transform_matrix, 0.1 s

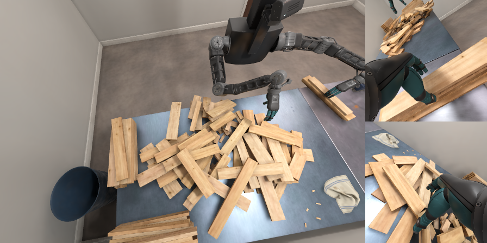R 548 37 1020, 0 0 -100, 100 0 0, 96, tips 15 -12 123, 21 106 124, 4 106 125, -13 107 122. L 335 649 877, -1 0 -100, -38 93 0, 68, tips 15 -5 124, 21 -87 125, 4 -88 126, -13 -87 122. Base. Camera 941 -465 1809, -39 -5 -92, 1 100 -6
right matrix: -0.001 1.000 0.000 0.548 1.000 0.001 0.000 0.037 0.000 0.000 -1.000 1.020; gripper: 0.096; thumb: 0.015 -0.012 0.123; index: 0.021 0.106 0.124; middle: 0.004 0.106 0.125; ring: -0.013 0.107 0.122
left matrix: -0.926 -0.377 -0.009 0.335 -0.377 0.926 -0.003 0.649 0.009 0.000 -1.000 0.877; gripper: 0.068; thumb: 0.015 -0.005 0.124; index: 0.021 -0.087 0.125; middle: 0.004 -0.088 0.126; ring: -0.013 -0.087 0.122
base: 0.000 0.000 0.000

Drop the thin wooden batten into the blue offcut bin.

left matrix: -0.926 -0.378 -0.010 0.335 -0.378 0.926 -0.003 0.650 0.011 0.001 -1.000 0.905; gripper: 0.085; thumb: 0.015 0.004 0.124; index: 0.021 -0.096 0.126; middle: 0.004 -0.096 0.125; ring: -0.013 -0.096 0.121
